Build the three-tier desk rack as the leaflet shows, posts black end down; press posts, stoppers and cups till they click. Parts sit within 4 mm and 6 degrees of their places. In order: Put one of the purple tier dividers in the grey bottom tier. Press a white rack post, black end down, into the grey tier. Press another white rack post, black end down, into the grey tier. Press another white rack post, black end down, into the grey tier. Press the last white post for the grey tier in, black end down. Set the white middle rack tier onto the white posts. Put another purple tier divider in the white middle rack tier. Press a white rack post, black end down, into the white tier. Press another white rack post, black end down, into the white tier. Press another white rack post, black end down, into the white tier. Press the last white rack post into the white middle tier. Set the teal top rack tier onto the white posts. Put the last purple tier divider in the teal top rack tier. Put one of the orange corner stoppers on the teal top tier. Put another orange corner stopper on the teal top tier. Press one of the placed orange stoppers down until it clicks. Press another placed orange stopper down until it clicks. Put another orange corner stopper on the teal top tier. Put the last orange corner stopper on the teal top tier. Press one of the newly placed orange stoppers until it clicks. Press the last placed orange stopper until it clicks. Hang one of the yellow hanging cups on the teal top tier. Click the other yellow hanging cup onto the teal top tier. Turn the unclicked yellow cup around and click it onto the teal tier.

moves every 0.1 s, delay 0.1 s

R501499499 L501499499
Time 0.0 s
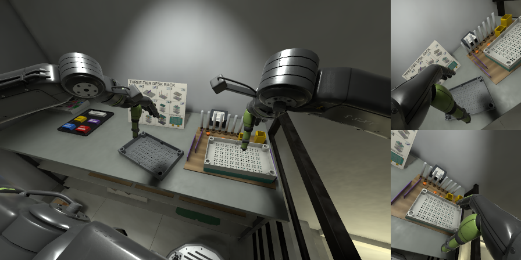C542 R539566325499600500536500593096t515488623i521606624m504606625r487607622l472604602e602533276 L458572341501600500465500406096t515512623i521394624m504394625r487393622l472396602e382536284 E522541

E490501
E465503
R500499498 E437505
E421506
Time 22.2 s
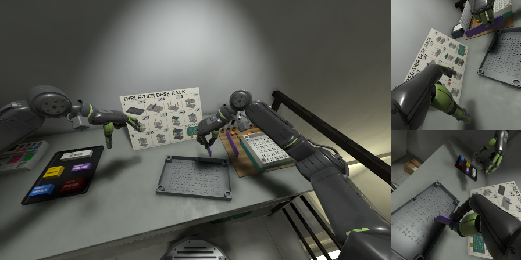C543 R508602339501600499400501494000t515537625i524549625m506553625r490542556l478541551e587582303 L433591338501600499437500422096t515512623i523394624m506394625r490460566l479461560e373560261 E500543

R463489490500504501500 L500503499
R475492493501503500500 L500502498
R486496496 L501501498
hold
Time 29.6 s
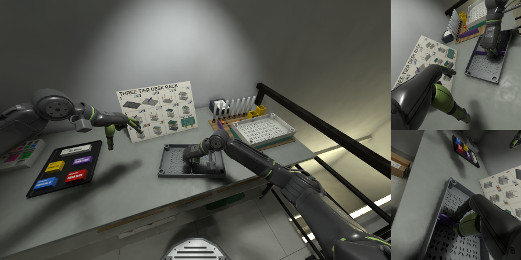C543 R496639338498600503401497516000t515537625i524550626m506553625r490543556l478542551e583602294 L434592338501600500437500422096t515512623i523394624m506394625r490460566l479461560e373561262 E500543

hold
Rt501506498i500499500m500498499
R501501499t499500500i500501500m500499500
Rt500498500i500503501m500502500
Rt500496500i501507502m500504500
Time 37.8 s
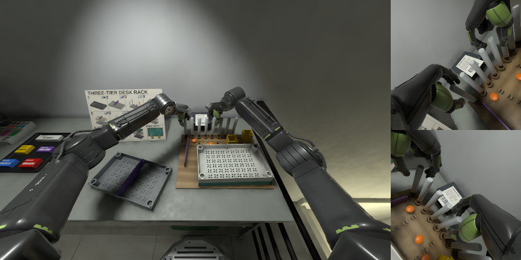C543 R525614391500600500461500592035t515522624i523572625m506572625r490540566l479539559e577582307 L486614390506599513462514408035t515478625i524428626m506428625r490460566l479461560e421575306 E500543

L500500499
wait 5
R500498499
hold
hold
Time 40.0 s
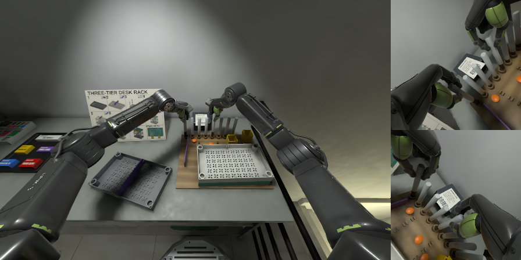C543 R525604391500600500461500592007t516537623i523557625m506560625r491540560l479540555e577578308 L486605390506599513462514408009t515465624i524442626m506441625r490460561l479460555e420571307 E500543

R502463495500499500500t501514496m500492497r500501497l500501498 L497462490500503500500t501491497i499504498m500504498l500500498
R506471492500497500500t500513496i499494498l500501498e507485502 L494471481500508500500t501492497r500499497l500500498
R511483488500495500500t500512496r499501498l500501498 L491482471500512500500t501491497l500499498
R515492485500494500500t500511496i499495498m500493497r499501499 L489492463500515500500t501490497i499505499
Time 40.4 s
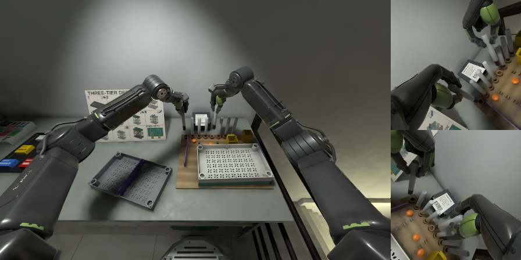C543 R527592388500600500457500590008t515536624i523558625m506560625r490541557l479541552e581572309 L483592383507599513453515413009t516466624i524442625m506441625r491459558l479460553e414567305 E500543

R517498483499493500500t500510496l500501499 L488499458499517500500t501486495i498507498m499507497r499499499l500499499e468504482
R517498482499493500500r500502499 L488500456499518500500t501483494i498509497m499508497l500499499e469502481
R517499482500493500500i499496499 L488500455499519500500t502483494r499499499
R518501482500493500500t500512496i499495498 L488500455499519500500r500499499l500499499
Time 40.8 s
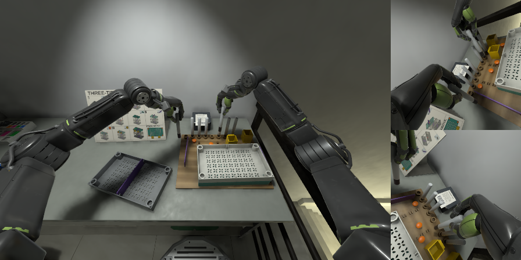C543 R535591381501600500448500585008t515536623i523558625m506560625r490543556l478542551e590575305 L479592364510599510432514428008t515465624i524443625m505441625r490458557l478459551e400568297 E500543

R518501482499493500500t500513496m500492497 L489500457499518500500r500498499
R517500484499494500500 L491500459499517500500t501484494i498508497
R514499487500495500500m500492496 L493500466499514500500
R510499490500496500500 L494500476499510500500
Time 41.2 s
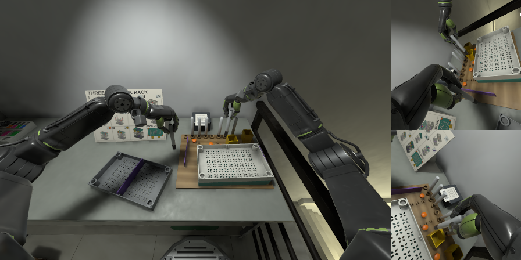C543 R542592374501600500440501580008t515536624i523558624m506560625r490543556l478542551e597577301 L475592347512599507416514447008t515465624i524442625m505441625r490457556l478458551e391570288 E500543

R506499494 L496499487499506499500t501485495
L499499495t501488496i499506498m500506497
L500500498t501491497i499505498m500505498
Rt501514495i499494498
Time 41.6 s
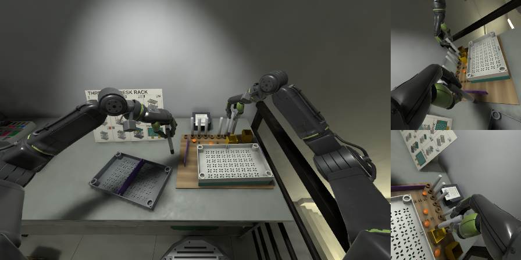C543 R544592373501600500439501579008t515536624i523558624m506560625r490543556l478542551e598577300 L474592344513599506414514451008t515465624i524442625m505441625r490457556l478458551e389570287 E500543

Rt501515495
R500498499m499491496 Lt500490497 B499502499
B497507497
Lt500489496 B494514495
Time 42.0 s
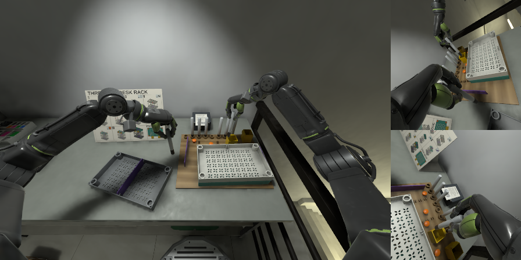C543 R543592373501600499439501579007t515536624i524558624m505560625r490543556l478542551e597577299 L474592344513599506414514451009t515466624i524442625m505441625r490457556l478458551e388570286 E500543

B491522492
B489530489
Li499506498 B486538486
Lt501488496m500506497 B483544484
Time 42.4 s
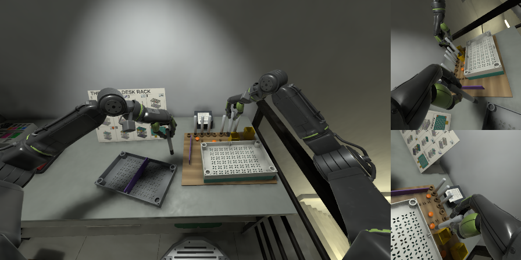C543 R543592373501600500439501579007t515536624i524558624m505560625r490543556l478542551e597577299 L473592344513599506414514451008t515465623i524442625m505441625r490457556l478458551e388570286 E500543

Lt501487496 B481549482
B480553480
B478558478
B477561477
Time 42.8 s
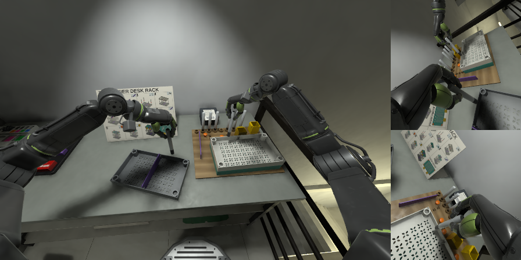C543 R543592373501600500439501579007t515536624i524558624m505560625r490543556l478542551e598577300 L474592344513599506414514451008t515465624i524443625m505441625r490457556l478458551e388570286 E500543

B476564476
B475565476
Rt500513495 B475566476
B476565476
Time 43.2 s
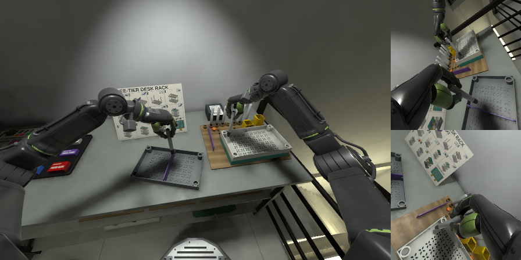C543 R544592373501600500439501579007t515536624i524558624m505560625r490543556l478542551e598577300 L474592344513599506414514451008t515465624i524443625m505441625r490457556l478458551e389570287 E500543

B476564476
B477562477
Rt500515495 B478558478
B480554480
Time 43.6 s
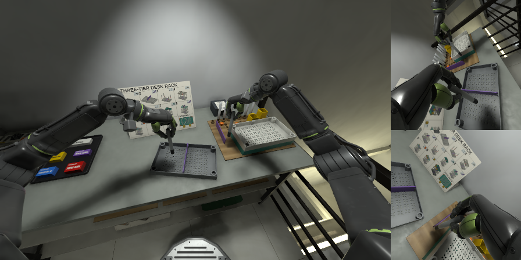C543 R544592373501600500439501579007t515536623i524557624m505560625r490543556l478542551e599577300 L474592344513599506414514451008t515465624i524443625m505441625r490457556l478458551e390570287 E500543

B481549482
B483544484
B485537486
B488530488
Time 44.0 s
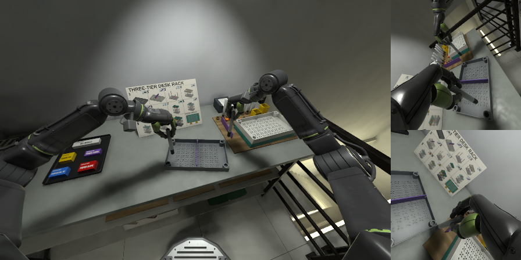C543 R544592373501600500439501579007t515536624i524557624m505560625r490543556l478542551e599577300 L474592344513599506414514451008t515465624i524443625m505441625r490457556l478458551e390570287 E500543

B491523491
Rt501515494i498493497m500490495 B494516494
B497508497
hold
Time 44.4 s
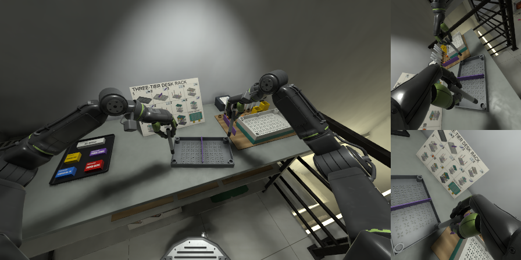C543 R544592373501600500439501579007t515536623i523557624m505560624r490543556l478542551e599577300 L474592344513599506414514451008t515465624i524443625m505441625r490457556l478458551e390570287 E500543

Rt501517493i499492497m500490495
Rt501519492m500489495 Lt501488497
Rt501520492i499491497m500488495
Ri498491497
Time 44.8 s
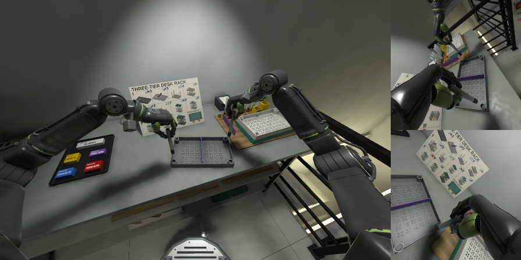C543 R544592373501600500439501579007t515537623i524557624m505560624r490543556l478542551e598577300 L474592344513599506414514451008t515465624i524443625m505441625r490457556l478458551e389570286 E500543

hold
Lt501490496m500505498
Rt501519493i498492497m500489495 Lt501491497
Rt501518493 Li499505498
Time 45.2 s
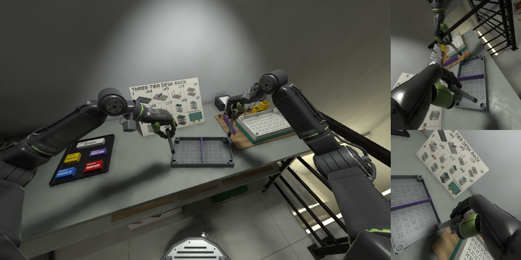C543 R544592373501600500439501579007t515536623i523557624m505560625r490543556l478542551e598577300 L474592344513599506414514451008t515465624i524443625m505441625r490457556l478458551e389570286 E500543

hold
R501500499501500501500t500517494i499493497 L499501498501500499500t500490497
R502503498503500502500t500516494m501490495 L497503497502500497500t500489497
R505508498506500505500 L493508496503500494500
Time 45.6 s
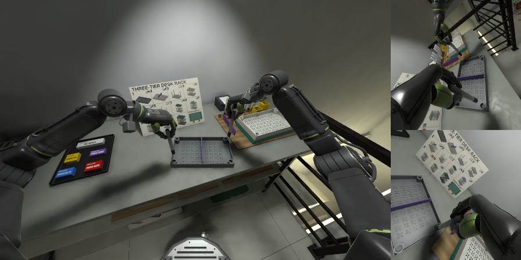C543 R544593373499600501439499579007t514536623i523557624m506560625r490543556l478542551e599578298 L473593344515599507414516451008t515465624i524443625m505441625r490457556l478458551e388571285 E500543

R509513498510500508500 L489513494504501491500i498506498
R511518498512500509500 L486517493505501489500
R512520498513500510500t501518494m499489495 L486520492506501488500
R511520498513499510500 L486519492506501488500
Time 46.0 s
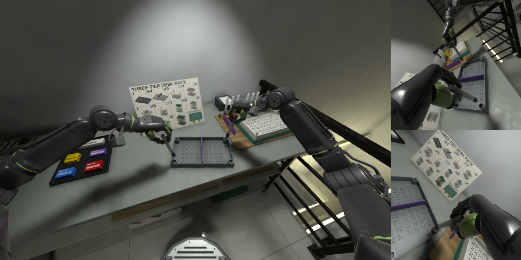C543 R548600373486597518441477577007t514536623i523557624m507560625r490543556l478542551e607587288 L468600341530594514417533454008t515465624i523443625m505441625r490457556l478458551e381576273 E500543

R510519498512499510500 L487518493505500488500
R508515499510500508500 L490514494504500491500t501490497i499505499
R506510499507500505500 L493510496503500494500
R503505499504500503500t502517494 L496505497
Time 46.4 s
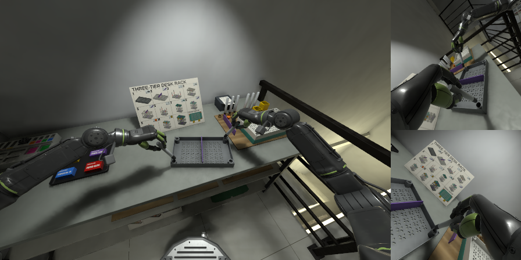C543 R551606374475591532444460572007t514536624i523557624m506560625r490543556l478542551e611594278 L464607340543588520423547457009t515465624i523442625m505441625r490457556l478458551e377579263 E500543

L498502499500500499500t501491497m501504498
R500499499t502516494i499494498 L500500499t501492497
Li499504498
hold
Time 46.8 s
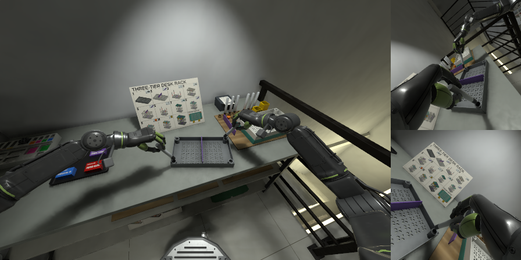C543 R551607374474591533444458572007t515536624i524557624m506560625r490543556l478542551e611595277 L464608339544588520423548457009t515466624i523443625m506441625r490457556l478458551e377580262 E500543

R500501498500501499500 L500502498500501499500t501490497i499504498
R500505498499501498500 L499507497500501498500t501488497i499506498m499505498
R500507498499501498500 L499509498t501487496m499506498
R501506499 L499506498t501487496i499507498
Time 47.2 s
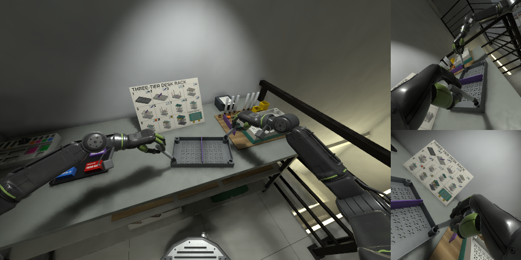C543 R551609374476592532444460573007t515536624i524557624m506560625r490543556l478542551e611595277 L464610339545587519424549458008t515465624i523443625m506441625r490457556l478458551e377581261 E500543

R502503498 L498503498
R503501496 L497501497t501488496
R503499494 L496500497
R504499494 L495499497t501489497i499505498m500505498
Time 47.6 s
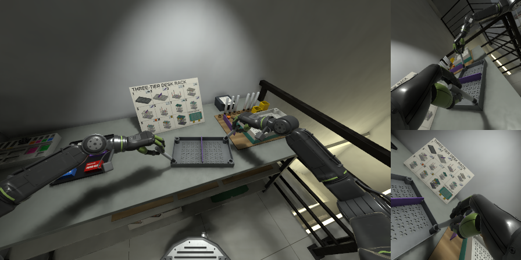C543 R552610372477592532444460573007t515536624i524557624m506560625r490543556l478542551e612596275 L462611338545587519424549458008t515465624i524443625m505441625r490457556l478458551e377581260 E500543

R500498500497500498500 L501498499498501504500t501490497
R492497508492500494500 L511496504495501509500
R487496515487500490500 L518496509492500513500
R487496518485500489500 L520497511491499516500
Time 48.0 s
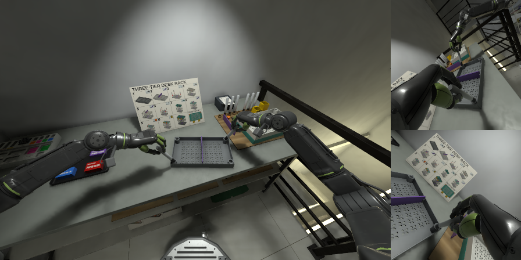C543 R550610375484596522442473577007t515536624i524557624m506560625r490543556l478542551e607593284 L466611340535593513418537455008t515466624i524443625m505441625r490457556l478458551e380580268 E500543

R486497518486499489500 L521497511492499517500t501488496e521492541
R485498517486499488500 L521498511492499516500t501487496i499506498m500506498e526491542
R488500512490500491500 L516500508494499512500t501486495m500506497
R494503506496500496500 L508504502
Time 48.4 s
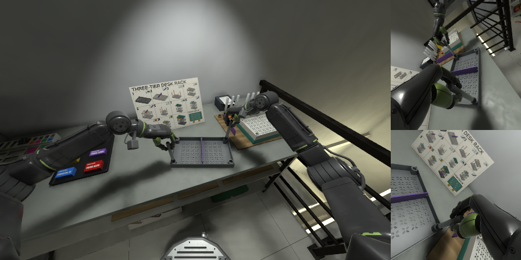C543 R544610382500600502439498579007t515536624i524557624m506560625r490543556l478542551e595584298 L473611344513599501414512451008t515465624i524443625m505441625r490457556l478458551e389577283 E500543

R499507500 L502506498t501489496
R500506499 L501506497t501492497i498505498m500505498
R500507499 L500507499t501489497i498506498m500506498
L500506500t501485495i498507497m500507497
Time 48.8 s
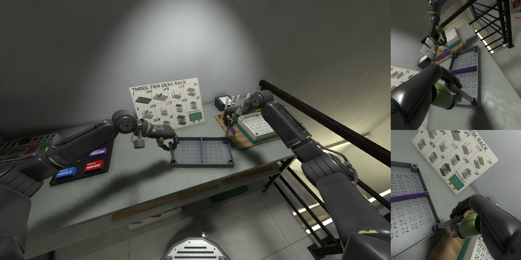C543 R544612383501600503438498579007t515536624i524556624m506560624r490543556l478542551e594585300 L474613345513599502414512451008t515465623i524443625m505441624r490457556l478458551e390578285 E500543

R500503500 L500503500t502480493i498510496m500509496
R500499500 L500499500
R500496499t502518493 L500496499m500509496
R499492499 L500493498
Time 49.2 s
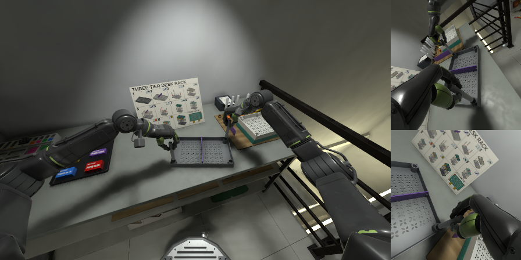C543 R544611382501600502438499579007t515536624i524556624m506560625r490543556l478542551e594584299 L474612344512599501414511451007t515465624i524443625m506441624r490457556l478458551e390577284 E500543

R499491498 L500492498t501488496i499506498m500506498
L500494498
Lt501489496
Li498506498m500506498
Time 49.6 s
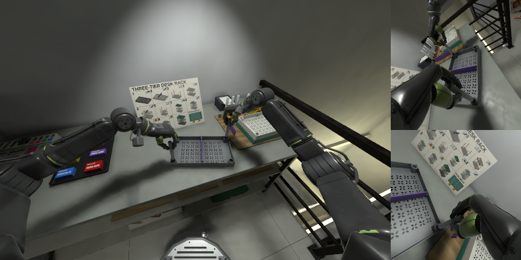C543 R544610382501600502439499579007t515536624i524557624m506560625r490543556l478542551e594584299 L473610344513599501414512451008t515465624i524443625m506441625r490457556l478458551e389577284 E500543

Rt502516494 Lt501490497i498505498m500505498
hold
hold
R500499499 L500499498
R499502499 L500502497
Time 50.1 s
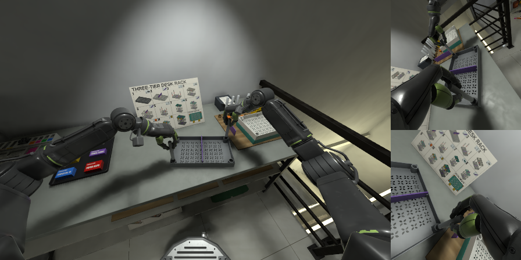C543 R544610382501600502438499579007t515536624i524557624m506560625r490543556l478542551e594584299 L474611344513599501414512451008t515466624i523443625m506441625r490457556l478458551e389577284 E500543

R499505498 L499505497
R499504498
L500500499
hold
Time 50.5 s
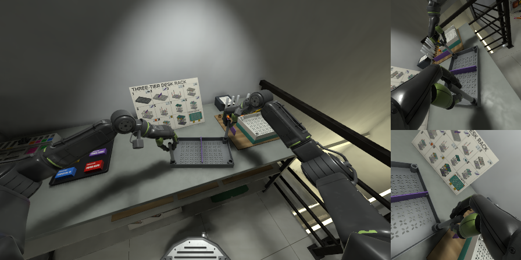C543 R544611382501600502438499579008t515535624i524557624m506560625r490543556l478542551e594585299 L473612343513599501414512451009t515466624i524443625m506441625r490457556l478458551e389577283 E500543

hold
Rt501508498i499497499m500494498 Lt500494498i500503499m500503499
Rt500499500i500499500m500499500 Lt500499500i500500501m500501500
Rt500498500i500502500m500502500 Lt500502500i500498500m500498500
Rt500496500i500504500m500504500 Lt500504500i500496500m500496500
Rt500490500i501512500m500511500r500499502l500499501 Lt500511500i500490499m500489500r500501502l500501501
Rt500488500i500515500m500513500r500497503l500499503 Lt500512500i500486500m500488500r500504504l501503503
Rt500491500i500510501m500507500r500498506l500499503 Lt500508500i500490500r500501505l500501504
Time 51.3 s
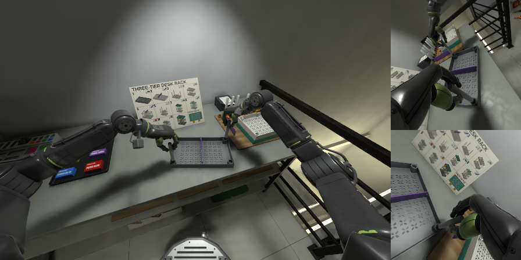C543 R544611382501600502438499579023t515528624i524565625m506568625r490542557l478541552e594585299 L473612343513599501414512451024t515473624i524436625m506434625r490458557l478459551e389577284 E500543

Rr500499504l501499506 Lm501497500r500501503l500501503
Rr500500503 Lr500499505l500499504
Rr500500502l501499504 Ll501501504
R500496499r500500502l500500502 L500497499l501501504
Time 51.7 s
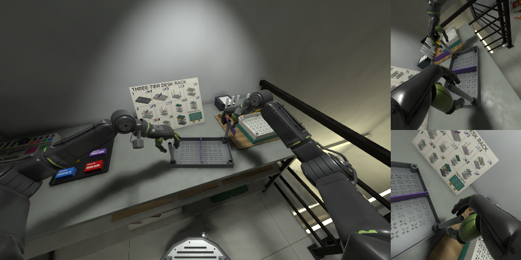C543 R544611382501600502438499579035t515522624i524572625m506573625r490540562l479540558e594585299 L473612343513599501414512451036t515479624i524428625m506428625r490459563l478460556e389577284 E500543

R500492499r500500502l500500501 L500492499r500500502
R500484499r500500502l500500501 L500484499
R499477498r500500502 L500477500500499500500r500501501
R497473496500502500500 L500474503500497501500r500501501
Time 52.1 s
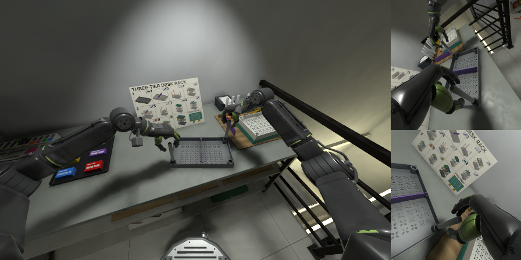C543 R543607382501600502438499579036t515522624i524572625m506572625r490540565l479539559e594582300 L473608343513599501414512451036t515479624i524428625m506428625r490459565l479461559e389575284 E500543

R493474494499503500500 L500475508500494501500
R488477492499505500500 L500479515499491502500
R483481489499507500500 L499484521499487503500
R481485487499508500500 L500487526499484504500
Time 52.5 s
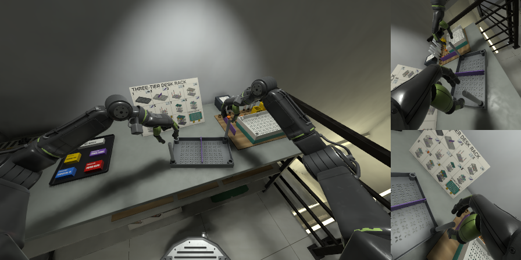C543 R539597379501600501443500582036t515522624i524572625m506572625r490540566l479539560e592579302 L473598349510599501419509442036t515479624i524428625m507428625r490460566l479461559e392571289 E500543

R481488486500509501500 L501488531498483505500
R481491487500509501500 L502488534498484505500
R482494487499508500500 L502489535499485504500e522486520
R485495489499506500500 L501491530500487503500
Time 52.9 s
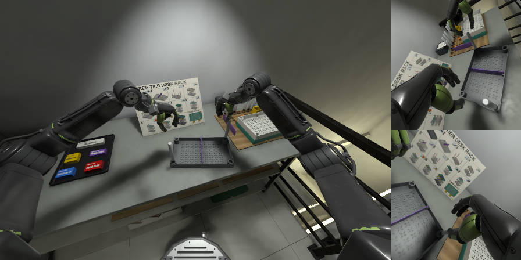C543 R531592374500600500455499589036t515522624i524572625m506572625r490540566l479539560e590579304 L473594363504600500436502424036t515479624i524428625m507428625r490460566l479461559e401566298 E500543

R490495491499505500500 L500493520500491502500
R494496494 L500495510500495501500
L500498503501498501500
hold
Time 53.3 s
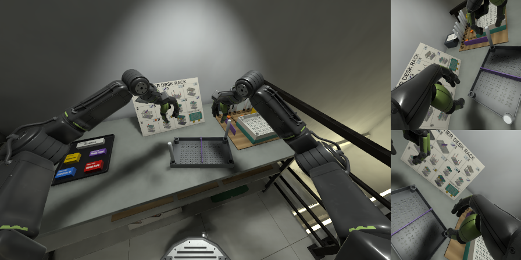C543 R527591371500600499460501592036t515522624i524572625m506572625r490540566l479539560e588579304 L472591371501600499445500416036t515479624i524428625m507428625r490460566l479461559e405563301 E500543

hold
hold
hold
B501498501
B503493502
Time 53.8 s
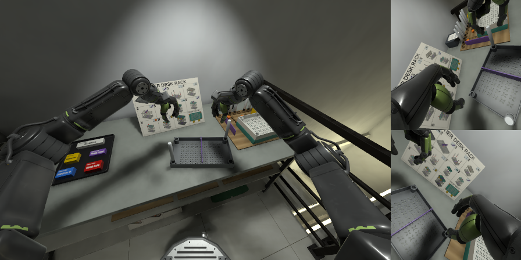C543 R527591371500600499460501592036t515522624i524572625m506572625r490540566l479539560e588578305 L472591371501600500445500416036t515479624i524428625m507428625r490460566l479461559e405563301 E500543

B505487505
L503499500 B508479507
B511472510
B514465512
